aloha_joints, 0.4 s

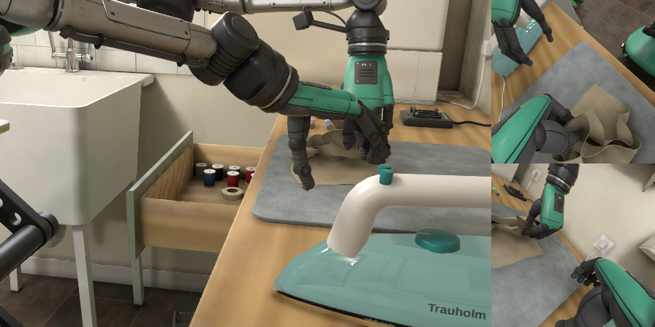R joints 102 40 -106 95 -132 30 -126, 633 -49 260, 29 16 -94, 82 47 34, 73, tips 15 3 125, 21 91 126, 4 91 125, -12 91 122, -27 92 108. L joints 91 3 -56 16 68 -89 -80, 661 157 242, 4 41 -91, -1 91 41, 0, tips 16 -42 124, 22 -54 126, 3 -50 127, -12 -47 122, -28 -49 109. Torso joints 243. Camera 607 -720 471, -13 94 -31, 99 15 3
[1.596, 0.048, -0.977, 0.286, 1.193, -1.546, -1.391, 0.00, 0.016, -0.042, 0.124, 0.022, -0.054, 0.126, 0.003, -0.050, 0.127, -0.012, -0.047, 0.122, -0.028, -0.049, 0.109, 1.775, 0.697, -1.850, 1.662, -2.306, 0.528, -2.192, 0.76, 0.015, 0.003, 0.125, 0.021, 0.091, 0.126, 0.004, 0.091, 0.125, -0.012, 0.091, 0.122, -0.027, 0.092, 0.108, 0.243]

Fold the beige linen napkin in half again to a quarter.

[1.531, 0.094, -1.049, 0.480, 1.248, -1.542, -1.194, 0.00, 0.021, -0.083, 0.099, 0.019, -0.028, 0.113, 0.005, -0.035, 0.118, -0.012, -0.047, 0.122, -0.028, -0.050, 0.109, 1.777, 0.698, -1.850, 1.664, -2.304, 0.528, -2.193, 0.77, 0.015, 0.003, 0.125, 0.021, 0.091, 0.126, 0.004, 0.091, 0.125, -0.012, 0.092, 0.122, -0.028, 0.093, 0.108, 0.242]
